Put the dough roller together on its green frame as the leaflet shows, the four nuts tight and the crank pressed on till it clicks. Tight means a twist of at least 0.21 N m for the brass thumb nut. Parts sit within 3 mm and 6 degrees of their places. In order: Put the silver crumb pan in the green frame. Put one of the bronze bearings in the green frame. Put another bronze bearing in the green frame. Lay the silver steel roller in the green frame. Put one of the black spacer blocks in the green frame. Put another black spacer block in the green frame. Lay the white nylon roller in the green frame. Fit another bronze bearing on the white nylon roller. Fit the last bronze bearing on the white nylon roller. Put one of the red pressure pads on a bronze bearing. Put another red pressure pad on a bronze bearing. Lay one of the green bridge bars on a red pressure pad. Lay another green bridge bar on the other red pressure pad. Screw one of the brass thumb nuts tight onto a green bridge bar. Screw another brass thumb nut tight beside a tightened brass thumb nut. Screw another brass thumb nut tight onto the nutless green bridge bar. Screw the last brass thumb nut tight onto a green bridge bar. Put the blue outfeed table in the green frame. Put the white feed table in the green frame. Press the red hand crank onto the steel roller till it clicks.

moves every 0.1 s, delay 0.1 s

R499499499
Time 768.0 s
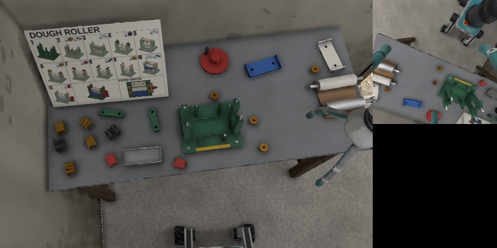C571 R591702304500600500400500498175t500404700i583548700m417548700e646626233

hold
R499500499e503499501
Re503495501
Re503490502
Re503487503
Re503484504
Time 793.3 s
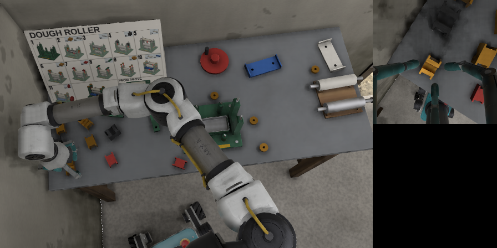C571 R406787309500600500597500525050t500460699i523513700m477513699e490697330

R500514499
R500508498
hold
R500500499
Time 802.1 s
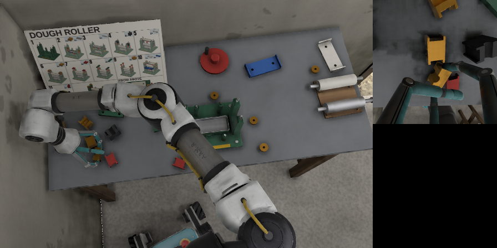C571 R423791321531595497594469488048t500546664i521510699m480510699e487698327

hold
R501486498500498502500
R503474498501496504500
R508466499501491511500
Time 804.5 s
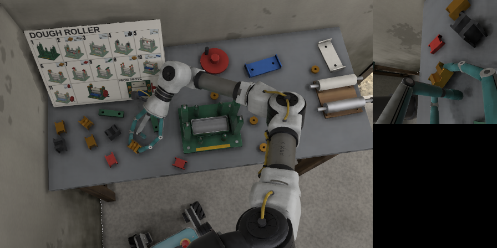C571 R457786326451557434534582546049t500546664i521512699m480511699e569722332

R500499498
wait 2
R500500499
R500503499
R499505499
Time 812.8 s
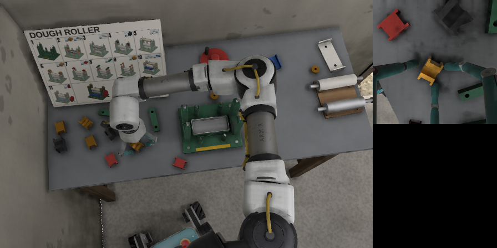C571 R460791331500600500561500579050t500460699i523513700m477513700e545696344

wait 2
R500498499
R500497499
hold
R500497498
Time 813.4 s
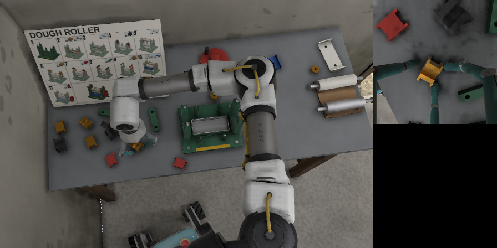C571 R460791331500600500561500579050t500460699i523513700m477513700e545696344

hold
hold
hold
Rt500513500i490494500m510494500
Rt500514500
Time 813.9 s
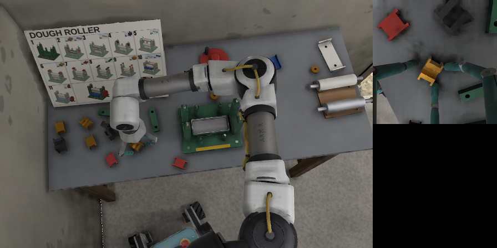C571 R460791331500600500561500579049t500460699i523513700m477513700e545696344

Rt500513500
Rt500507500i496497500m504497500
Rt500512499i495496499m505496499
Rt500516498i494494498m506494498
Rt500518497i493492497m506492497
Rt500519496i493489497m506490496
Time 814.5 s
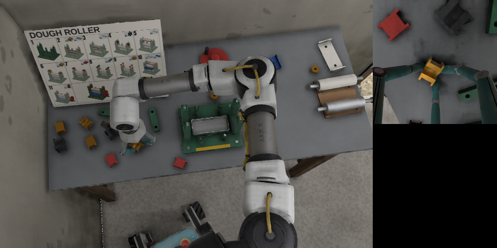C571 R460791331500600500561500579028t500473701i514511700m486511700e545696344

Rt500520494i493486496m506487495
hold
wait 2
R502488499
R505475499500502500500
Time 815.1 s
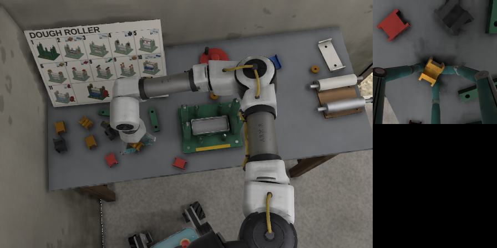C571 R460791331500600500561500579027t500474700i513510700m487511699e545695344

R514460502500507500500
R525452505500513499500
R536445509500520499500
R544441511500525499500
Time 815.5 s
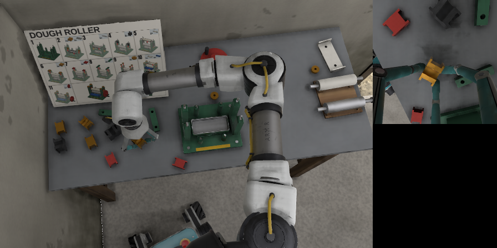C571 R466778332500600500568500573027t500474700i513511700m487511699e554688344

R547439513500529500500
R548439512500531499500
R548438512500531499500e551473484
R548440512500529499500e549476481
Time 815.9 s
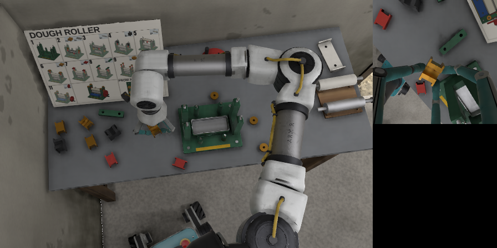C571 R484755337500600500591500542027t500474700i513510700m487510699e573679340

R549448513500526499500e550481478
R547461513500522499500e547489477
R537487510500515499500e536497481
R524509506
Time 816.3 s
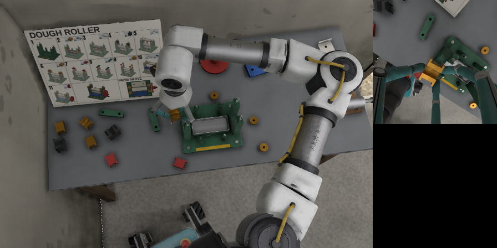C571 R499742342500600500598500518027t500474700i513510700m487511699e588674333

R512522502
R504523500500501499500
R500520499
R500517498
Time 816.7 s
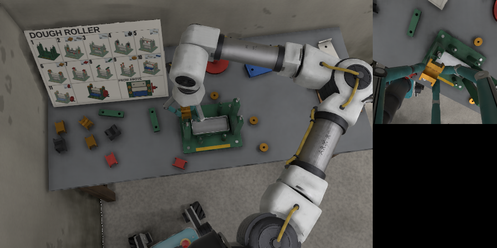C571 R504748343501600500599499513027t500474700i513510700m487510699e591677332

R500512498
R500505498
hold
hold
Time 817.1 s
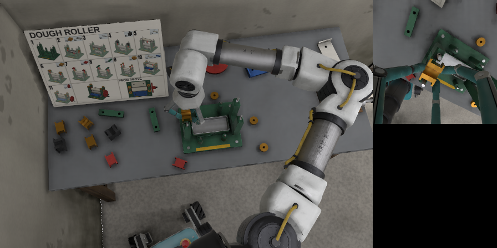C571 R504753343501600500599499513027t500474700i513510700m487510699e591678332

hold
R500499498502500505500
R500499498505500510500
R501501498
R501502498503500506500
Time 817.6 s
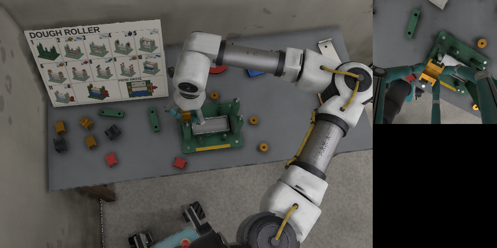C571 R504753343494600503599505513027t500474700i513510700m487510699e596679328

R499506499
R500508499
R500509498
R501508498
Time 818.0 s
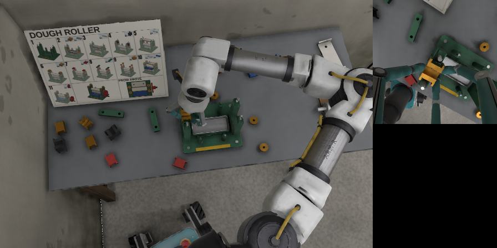C571 R504755343491599505599508513027t500474700i513510700m487510699e598680327

R500505498
hold
hold
hold
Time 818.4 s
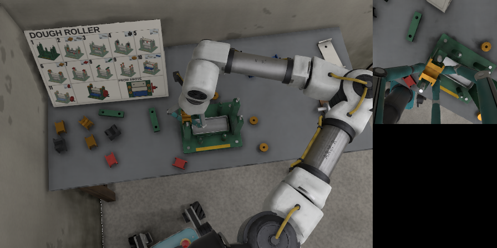C571 R504758343491599505599508513027t500474700i513510700m487510699e598680327

R500510498501500500500
R500522498502500500500
R499535497
R499540497
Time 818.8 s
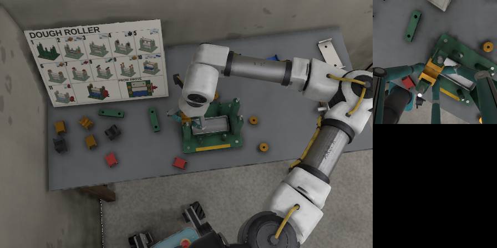C571 R504764343491599506599508513027t500474700i513510700m487510699e597682327

R499539497501499501500e501510499
R500534497
R500525498
R500516498500500500500
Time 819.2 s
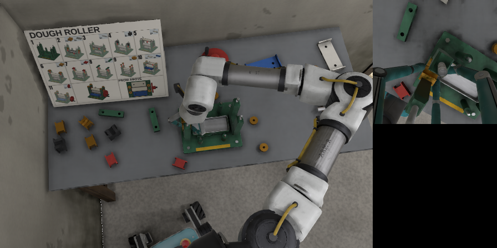C571 R504777343490599507599509514027t500474700i513510700m488510699e596686328

R500508499
hold
hold
Rt500485500i509505500m489507500
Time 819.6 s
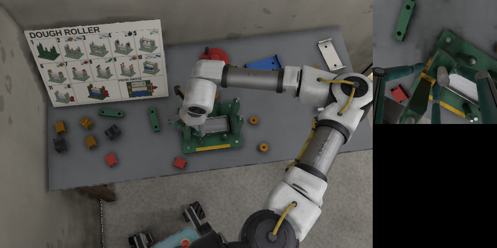C571 R504779343490599506599509514026t500474700i513510700m488510699e596686328

Ri512507500m489506499
Rt500484500i512507500
Rt500488499i508505500m493504500
Rt500497499i502500500m498500501
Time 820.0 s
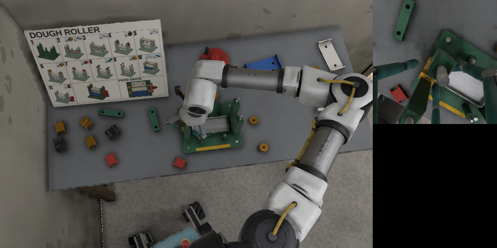C571 R504779343491599506599509514055t500456700i524516700m476516698e596687328

Rt500502499i500497500m500499501
Rt500505500i497495500m502498501
Ri495493501
Ri497498500
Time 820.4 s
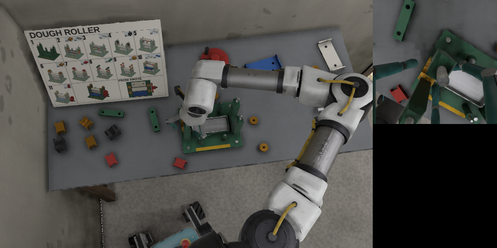C571 R504779343490599506599509514050t500458699i522512700m477515699e596687328

Rt500501500i500501500m500499500
Ri503504499m500499500
hold
Ri502501500
hold
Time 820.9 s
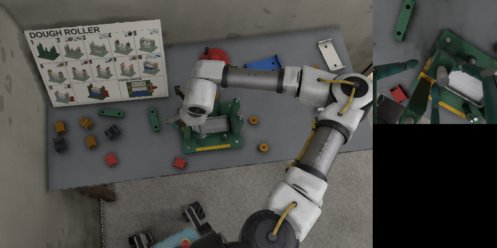C571 R504779343490599506599509514051t500459699i523514699m477514699e596687328

R499492499i500499500
R499479499
R500460500
R502443501
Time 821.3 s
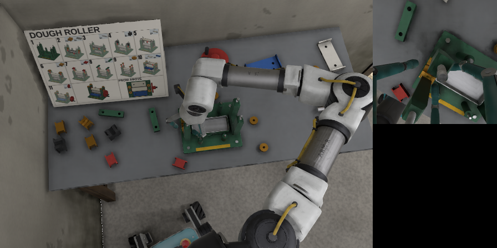C571 R504773343490599506599509514051t500459699i523514699m477514699e597685327

R502430500
R500424497t500501500e507477496
R496422495e500476500
R490423496500498499500e491476506
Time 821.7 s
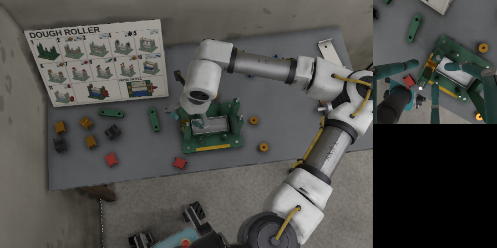C571 R504749343490599507599509514050t500460699i523514699m477514699e599677327

R475438499500495499500e476480515
R454465501499491498500e455483526
R437492503499488497500e439491534
R429512504499485497500e431498533
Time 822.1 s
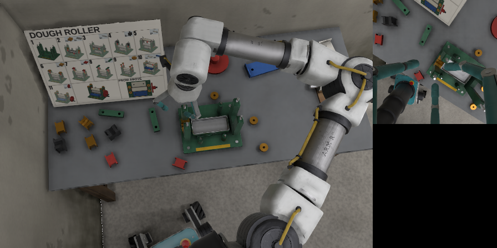C571 R488734344492600505597507524050t500460700i523514699m477514699e585671335

R427523504500483497500
R428528504500482498500
R428530505500482498500
R429531507500481498500
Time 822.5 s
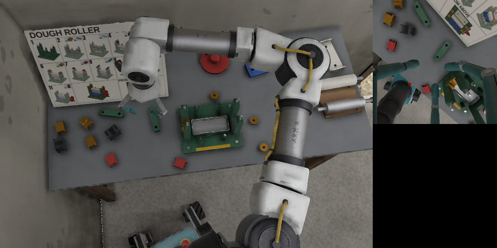C571 R467742345494600502591504542050t500460700i523514699m477514699e559673344

R429531507500481498500
R429532507500481498500
R430533506500481498500
R429535506501482499500
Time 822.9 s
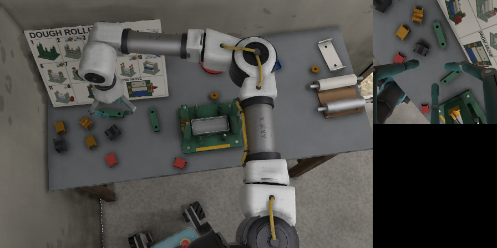C571 R443754348498600500579502561050t500460700i523514699m477514699e533679345

R431537506501483499500
R434539505501485499500
R445541504501488499500
R459543503501491500500
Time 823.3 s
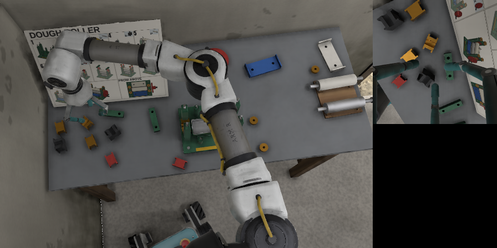C571 R420767350500600499566500575050t500460700i523514699m477514699e508686340

R476539503
R490532502
R497521501501499501500
hold
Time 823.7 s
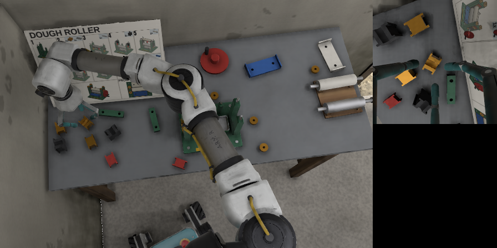C571 R414779351500600500563500578050t500460700i523514699m477514699e501692336

hold
hold
hold
R500508499
R500517499
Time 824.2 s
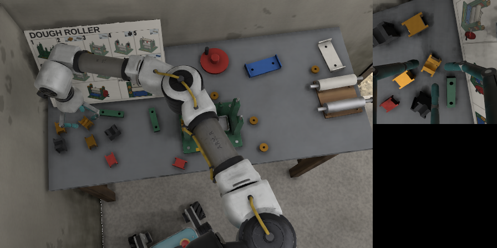C571 R414780352500600500563500578050t500460700i523514699m477514699e501693336

R501524498
R501523498
R501519498
R500514499
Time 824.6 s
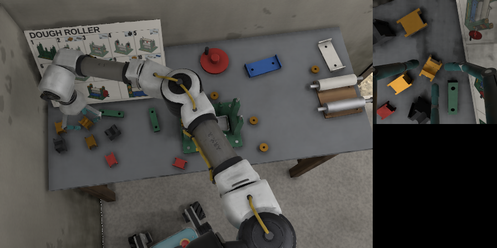C571 R414788351500600500563500578050t500460700i523514699m477514699e500698335

hold
hold
R500500498
hold
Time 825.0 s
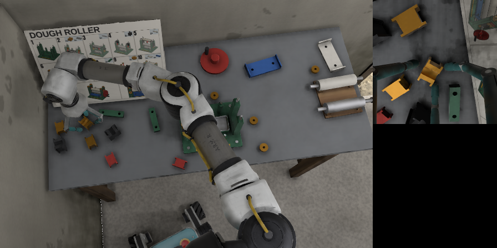C571 R414791352500600500563500578050t500460700i523514699m477514699e500699335

hold
hold
Rt500515500i490494500m510494500
hold
Rt500512500
